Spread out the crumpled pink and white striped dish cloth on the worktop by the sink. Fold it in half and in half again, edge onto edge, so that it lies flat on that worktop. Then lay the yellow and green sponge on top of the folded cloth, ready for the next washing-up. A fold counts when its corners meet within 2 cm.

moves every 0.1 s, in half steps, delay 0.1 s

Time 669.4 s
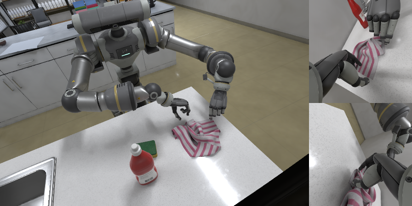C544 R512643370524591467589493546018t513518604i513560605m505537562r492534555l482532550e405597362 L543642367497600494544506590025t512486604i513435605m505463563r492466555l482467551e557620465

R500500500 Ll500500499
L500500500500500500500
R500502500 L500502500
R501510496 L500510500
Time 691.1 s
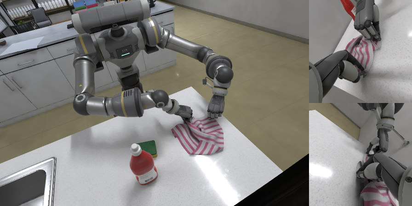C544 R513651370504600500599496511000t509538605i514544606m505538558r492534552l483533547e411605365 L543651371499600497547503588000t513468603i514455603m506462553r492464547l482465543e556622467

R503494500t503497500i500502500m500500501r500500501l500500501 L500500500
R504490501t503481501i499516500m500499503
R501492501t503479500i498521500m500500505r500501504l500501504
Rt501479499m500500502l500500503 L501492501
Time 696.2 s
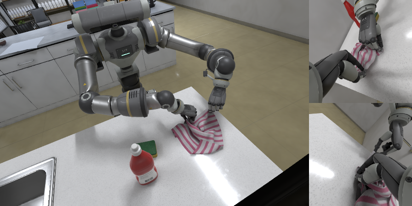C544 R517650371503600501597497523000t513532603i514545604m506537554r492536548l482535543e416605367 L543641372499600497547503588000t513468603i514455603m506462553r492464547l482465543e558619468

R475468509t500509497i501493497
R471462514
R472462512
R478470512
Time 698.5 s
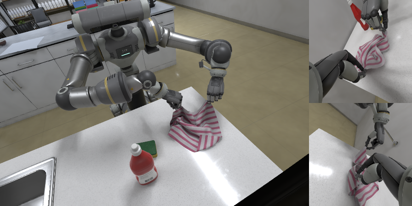C544 R502630373502600500600498499000t513533603i514545604m506538553r492536547l482536543e401593362 L542630378499600499537501593000t513468603i514455603m506462553r492464547l482465543e560614471

R464446494500534503500 L492444529500482500500
R465444497499534501500 L491444530500482500500
R463442501500532500500 L490442531503482500500
R463436507501530501500 L488436533503482500500
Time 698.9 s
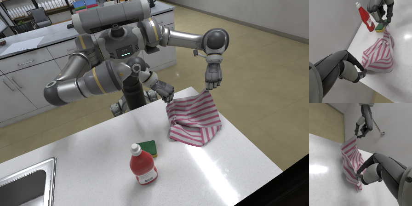C544 R494617373501600500596499473000t513533603i514545604m506538553r492536547l482536543e395585361 L540618385500600499524501597000t513468603i514455603m506462553r492464547l482465543e562609475

R465430514501530501500e483446506 L487428537500484500500e509462511
R465426520499530501500 L487424540500484500500
R464422521499528501500t501508497 L487422543500482500500
R465424520501528501500 L486424541501482501500
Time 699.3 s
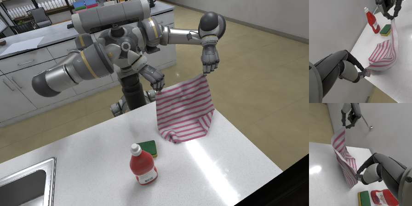C544 R486602376500600499588499452000t513533603i514545604m506538553r492536547l482536543e391574362 L537602393500600500511500599000t513468603i514455603m506462553r492464547l482465543e564602477

R464424518501528501500 L486424541501482501500
R464422521500528500500 L486422541500482500500
R465422522500528500500e492438520 L484422543500482500500
R467426521500528500500 L486426541501482499500e501448496
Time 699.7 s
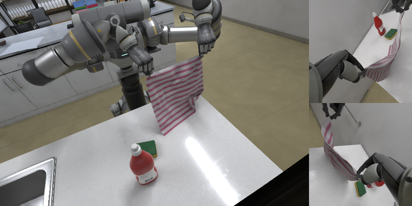C544 R478585380501600500576500434000t513533603i514545604m506538553r492536547l482536543e389563365 L534585402500600500497500600000t513468603i514455603m506462553r492464547l482465543e565595476

R469432518500526500500 L488432536501484499500e502440507
R476446514500518500500 L492446529500488500500e500450511
R485468508500512503500 L495468517501492501500e500468511
R493486502 L499486507
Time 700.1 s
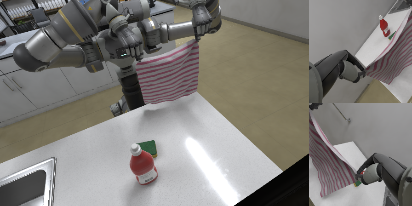C544 R472572384501600500564500423000t513533603i514545604m506538553r492536547l482536543e387552370 L532572410500600500486500599000t513468603i514455603m506462553r492464547l482465543e565583477

R499496501500502500500
hold
hold
hold
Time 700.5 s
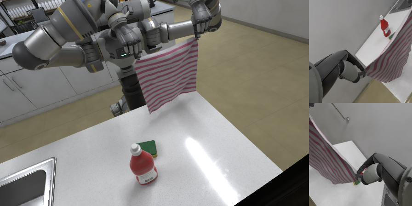C544 R471571384500600500562500422000t513533603i514545604m506538553r492536547l482536543e387550370 L532570410500600501485499599000t513468603i514455603m506462553r492464547l482465543e565581477

hold
hold
hold
hold
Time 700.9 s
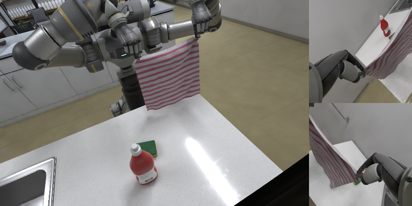C544 R472571384500600500562500422000t513533603i514545604m506538553r492536547l482536543e387550370 L532570410500600501485499599000t513468603i514455603m506462553r492464547l482465543e565581477

hold
hold
hold
hold
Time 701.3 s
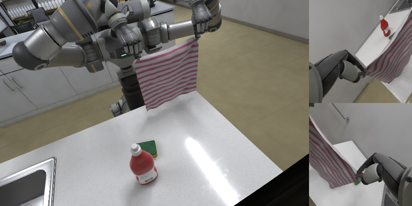C544 R472571384500600500562500422000t513533603i514545604m506538553r492536547l482536543e387550370 L532570410500600501485499599000t513468603i514455603m506462553r492464547l482465543e565581477

hold
hold
hold
hold
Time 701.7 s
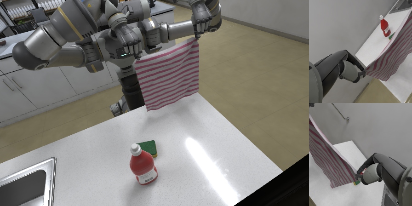C544 R472571384500600500562500422000t513533603i514545604m506538553r492536547l482536543e387550370 L532571410500600501485499599000t513468603i514455603m506462553r492464547l482465543e565581477

hold
hold
hold
hold
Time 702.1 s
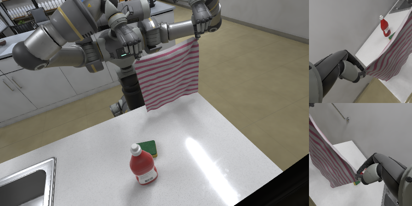C544 R472571384500600500562500422000t513533603i514545604m506538553r492536547l482536543e387550370 L532571410500600501485499599000t513468603i514455603m506462553r492464547l482465543e565581477

hold
hold
hold
hold
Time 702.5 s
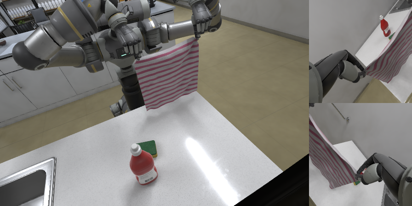C544 R472571384500600500562500422000t513533603i514545604m506538553r492536547l482536543e387550370 L532571410500600501485499599000t513468603i514455603m506462553r492464547l482465543e565581477

hold
hold
hold
hold
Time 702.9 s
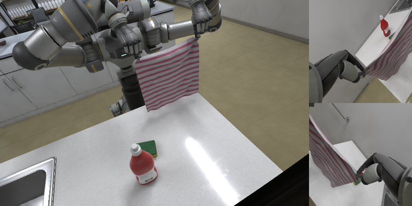C544 R472571384500600500562500422000t513533603i514545604m506538553r492536547l482536543e387550370 L532571410500600501485499599000t513468603i514455603m506462553r492464547l482465543e565581477

hold
hold
hold
hold
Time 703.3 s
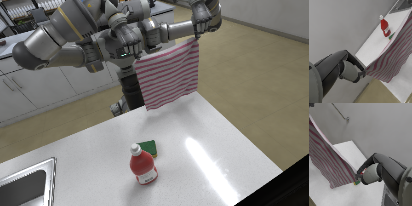C544 R472571384500600500562500422000t513533603i514545604m506538553r492536547l482536543e387550370 L532571410500600501485499599000t513468603i514455603m506462553r492464547l482465543e565581477

hold
hold
hold
hold
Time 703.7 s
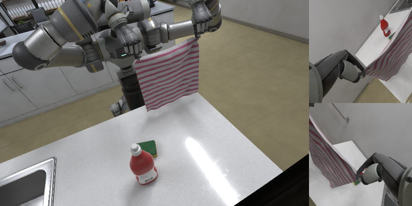C544 R472571384500600500562500422000t513533603i514545604m506538553r492536547l482536543e387550370 L532571410500600501485499599000t513468603i514455603m506462553r492464547l482465543e565581477

hold
hold
hold
hold
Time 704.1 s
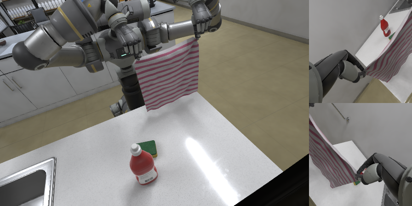C544 R472571384500600500562500422000t513533603i514545604m506538553r492536547l482536543e387550370 L532571410500600501485499599000t513468603i514455603m506462553r492464547l482465543e565581477

R504512493 L504514493
R508530486 L508532486
R515556473 L516556474
R519578463 L521576463
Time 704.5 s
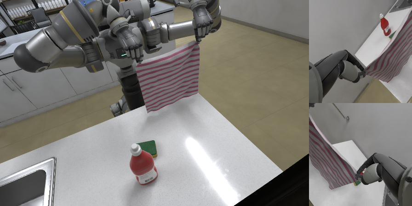C544 R473575382500600500562500422000t513533603i514545604m506538553r492536547l482536543e387552369 L533575408500600501485499599000t513468603i514455603m506462553r492464547l482465543e565583478

R523586453504502501500 L524586454501498501500
R525586444506502503500 L528586447506498503500
R528584438507502504500 L529586440509498503500
R530584435510504504500e514546488 L528584435509496503500
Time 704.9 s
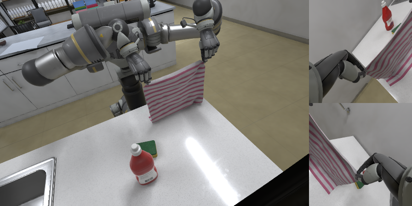C544 R478594371499600503561504421000t513533603i514545604m506538553r492536547l482536543e389563365 L539594397499600504484496599000t513468603i514455603m506462553r492464547l482465543e565590480

R530582435510504504500e518542490 L529582434510496504500
R529580434509504505500e522544491 L530580435510496504500e493526458
R529582434509504505500e527546492 L529582434510496504500e492524456
R530582435510504504500e530544495 L529580434510496504500
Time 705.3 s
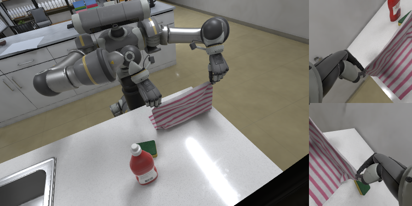C544 R484612357494599511559512420000t513533603i514545604m506538553r492536547l482536543e393574362 L545612383495599512481487597000t513468603i514455603m506462553r492464547l482465543e564597471

R529582434510504504500 L529582437510496504500
R529580434510504504500 L530582435510496504500
R529578437510504504500 L529578434510496504500
R529574437507504504500 L528574435509496503500
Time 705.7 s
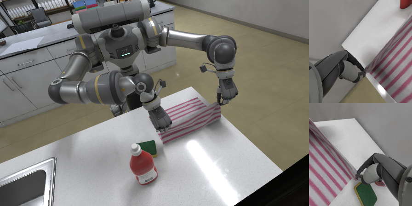C544 R490630343491598520555521420000t513533603i514545604m506538553r492536547l482536543e400584362 L551630369491598520479478595000t513468603i514455603m506462553r492464547l482465543e560603459

R528566438506502503500 L528564441504496501500
R526554443 L526554443503498500500
R522542447 L525542447
R520534453e547512514 L521534451
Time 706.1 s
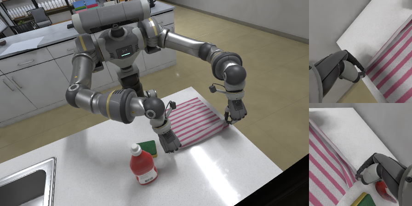C544 R496643330490597524554526420000t513533603i514545604m506538553r492536547l482536543e411592363 L557643356490596524478474594000t513468603i514455603m506462553r492464547l482465543e554607446

R516526466e540506513 L516526466
R511514477e527506509 L509516478
R504508490t501504499i501497499m500500502r500500501l500499501e513506504 L504508490t500498500i500501500m500500502r500501501l500500501
Rt500495501i499505501m500499506r500499504l501498504e503502500 L501502496t500505501i499494501m500500504r500501503l500501502
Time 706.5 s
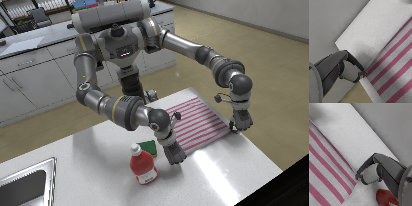C544 R499648323490597524554525420000t513533603i514545604m506538553r492536547l482536543e419594366 L559648349490596524478474594000t513468603i514455603m506462553r492464547l482465543e549607438

R500500500t500490501i499511501r500499505l501498505 Lt500510502i499489502m500502507r500502507l501502506
Rt500489501i498511501m499499507l500499503 Li499490502m499501507r500501505l500501504
Ri499507501
Rt500497500r500500502l500500501 Lm500500502r500500502l500500501
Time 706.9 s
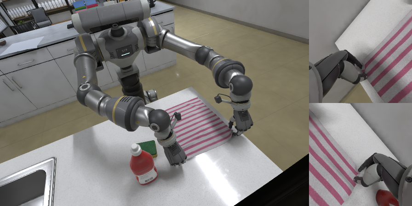C544 R499648322490597523554525420010t512524604i513555605m505537560r492535552l482533548e420595366 L560648349490597524478474594010t513476604i513445605m505464561r492466553l482467548e548607437

Rm500500501 Lm500500501l501501502
R500500500501502501500t500499500l500500501 Lr500500502
R501498499499506501500t500496500i500504500r500500501l500500501 L500498500499496499500t500504500i500496500
R501494499494510500500 L501494499497490497500
R501490499490518499500r500499501 L503490497494480495500
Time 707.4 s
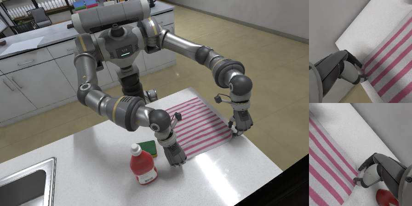C544 R499648322490597524552525419014t513521604i513558606m505537562r492535554l482533549e420595366 L560648349490597523476475594013t513478605i513443605m505464562r492466555l482468550e549608438

R501488496487526499500l501500501 L501488496491474492500
R501486496486530500500 L501488496488470489500t500501500
R501484496486532500500 L503486497490468488500
R500482500484532499500 L501482501488468489500
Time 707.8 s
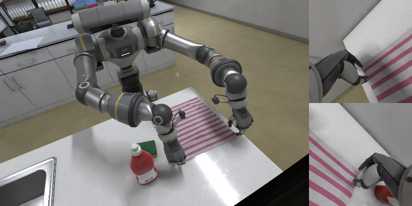C544 R499646321494598517540519410018t512518604i513561606m505537562r492534555l482533550e420592366 L560646348492598517462481590017t513482605i513440605m505464562r492466555l482468550e550608440

R496478504483532498500 L499478504487468491500
R493478507484530496500 L497476509488470492500e512494514
R495478506487528496500e500480497 L499476510488472492500
R496482504491522497500e503482500 L500482506491478495500
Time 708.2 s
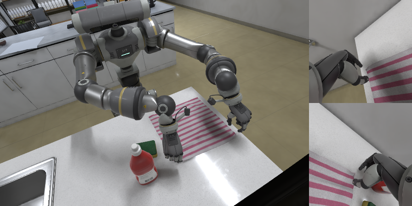C544 R499641322498600505514505401018t512518604i513561606m505537562r492534555l482533550e420590366 L560641348497600505437494578018t513482605i513440605m505464562r492466555l482468550e552608443

R499488504493514499500e503490503 L499490504494486497500
L499494501
R499500501
R500502500500500500500
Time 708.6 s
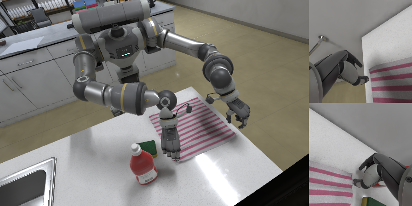C544 R498638322500600500503500400018t512518604i513561606m505537562r492534555l482533550e420587366 L560638349500600500429500570018t513482605i513440605m505464562r492466555l482468550e553607444

R500500500
R500500500500502500500t500501500i500499500 L500500500500498500500t500499500i500501500
R500506494500508500500 L504508493499492499500
R501518487500516500500 L507518484500488497500
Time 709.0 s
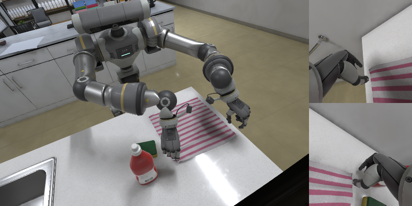C544 R498638322500600500502500400018t512519604i513561606m505537562r492534555l482533550e420587366 L560638349500600500428500570018t513482605i513440605m505464562r492466555l482468550e553607444

R501530479499524501500 L510530474500482497500
R499536475497526500500 L513536471499478499500
R499540483497518500500 L508540480499482499500
R500540492497510500500 L504540490
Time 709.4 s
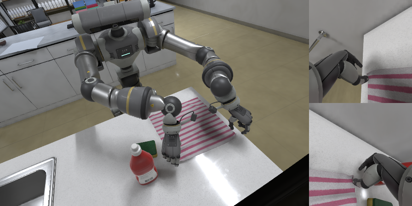C544 R498644318500600499486499401017t513519604i513560606m505537562r492534555l482533550e426591368 L563644344501600500420501560016t513481605i513441605m505464562r492466555l482468550e549609438

R501532499 L501532496500498500500
R501520501t500501500i500497500 L500520500t500498500i500502500
R500510503t500502500i500497499 L497510503t500496499i500503499l500499500
R499508504t501506499i501492498m500500499r500500499l500500499 L496508504t501492498i501508498m500500498r500500498l500499499
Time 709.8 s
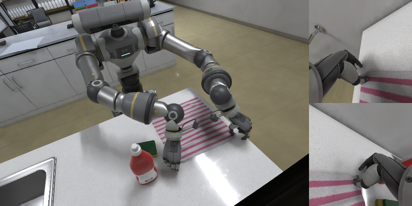C544 R498651317500600498482498402016t512520604i513560606m505537562r492534555l482533550e429595370 L563651343501600499418501557016t512481605i513441605m505464562r492466555l482468550e546612436

R502508504t500501500i500497500m500500501r500500501l500499500 L496508502t500498500i500502500m500499500r500501500l500500501
R502508504t500502501i500498501m500500501 L497508503t500498501i499502501r500500501l500500501
R502506504i500498501m500500501r500500501l500500501 L497506503i499501501
R500506506t500502501i500495500 L496506504t500499501i500504500m500500501
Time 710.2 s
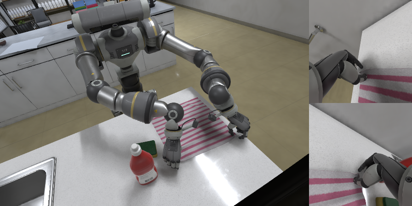C544 R498651318500600498482498402010t513523604i513555605m505536562r492534555l482533550e429595370 L562651343501600499418501557009t512475603i514445605m505463561r492466555l482467550e547612437

R500508506t500502501i500494500 L494508503t500498501i501506500
R502508504t500503501i500496500 L494508503500500500500t500498501
R500508503501500501500t500499500i500498499 Lt500499500i500504499r500500499l500500499
Rt500505499i501493498m500500499r500500499l500500499 Lt501494498i501509497m500500498r500500498l500500498
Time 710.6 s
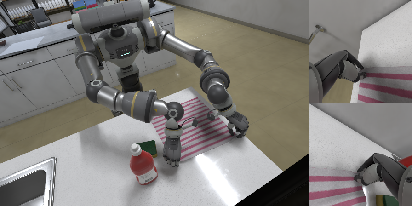C544 R499651320500600498482498402001t513529604i513549606m505536563r492534556l482533550e428595370 L561651344501600499418502557001t513470604i513449606m505463562r492466556l482467550e547613438

Rt501509497i502489496m500500497r500500497l500500498 Lt500501501i500501500m500501500r500501500l501500500
Rt501510497i502489496l501500498 Lt500500501i500501500
Rm500500497l501500498 Lt501496499i501505499m500500499r500500499l500500499
Rm500500497r500500498l501500498 Lt501491496i502511496m500500497r500500497l500500498
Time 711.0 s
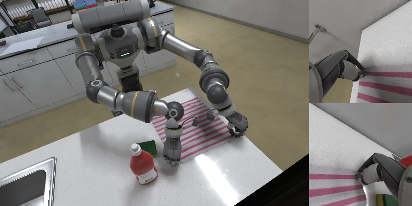C544 R499651320500600498482498402000t513532603i514545604m505537560r492534553l482533548e428595370 L561651344501600499418502557000t513467604i514453605m505464562r492467555l483467550e547613438

Rr500500498l500500498
R500506497m500500497r500500498l500500498 Lm500500497r500500498l501500498
R500504497r500500498l500500498 L500504500m500500497r500500498l501500498
R501500499m500500497r500500498 L500500500r500500498
Rr500500498l500500498 Lm500500497r500500498l500500498
R500500500m500500498r500501498l500501498 Lr500500498l500500498
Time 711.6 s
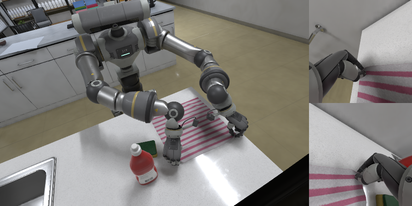C544 R499651320500600499482498402000t513533603i514545604m505537556r492534550l482533545e428595369 L561651344501600499418502557000t513467603i514455604m505464557r492467551l483467546e547613438

R497492503m500501498 L500492503m500500498r500500498
R496484507e493482496 L497482506m500499498l500499498
R493474513r499501499l500501499 L495474511t500491497r499499499
R492470517 L494472519
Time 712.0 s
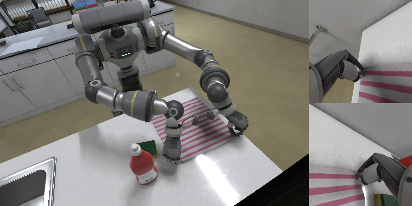C544 R498649320500600498482498402000t513533603i514545604m505538553r492534548l482534543e427593369 L561649345501600499418502557000t514467603i514455604m505463554r492467549l483467544e548612438

R491474519 L492474520m500499499r500499499l500499499
R492480517r500501499 L491480516r500499499e512488514
R496488510 L495488511r500499499
hold
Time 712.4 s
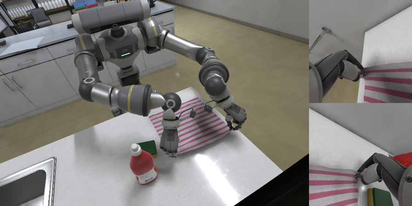C544 R497643324500600498482498402000t513533603i514545604m505538553r491535547l482535543e424589367 L559643349501600499418502557000t513467603i514455604m505462553r492466548l482465543e550610441

Lr500499499
hold
Lr500499500
hold
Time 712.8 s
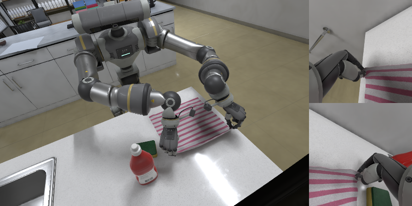C544 R497643325500600498482498402000t513533603i514545604m505538553r492536547l482535543e424589367 L559643349501600499418502557000t513467603i514455604m505462553r492465547l482465543e551610442

hold
hold
hold
hold
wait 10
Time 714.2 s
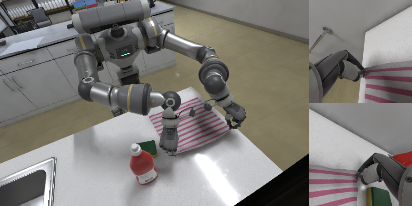C544 R497643325500600498482498402000t513533603i514545604m505538553r492536547l482535543e424589367 L559643349501600499418502557000t514467603i514455604m505462553r492464547l482465543e551610442

hold
hold
hold
hold
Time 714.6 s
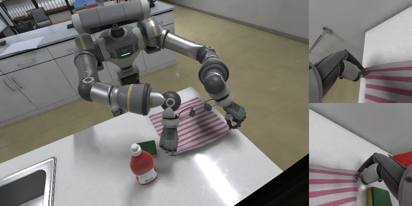C544 R497643325500600498482498402000t513533603i514545604m505538553r492536547l482535543e424589367 L559643349501600499418502557000t514467603i514455604m505462553r492464547l482465543e551610442

hold
hold
hold
hold
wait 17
